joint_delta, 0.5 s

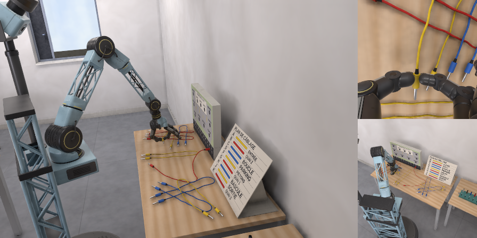R joints -25 34 -14 117 24 20 13, 672 149 52, 18 5 -98, 92 -35 15, 6, tips 0 -17 158, 30 111 167, 0 13 160, -30 110 168. Torso joints 471. Base. Camera -82 -1439 888, 45 81 -37, 86 -51 -7

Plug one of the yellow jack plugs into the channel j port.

R460482459484490545510494t500510495i500493504m500485492r500494503
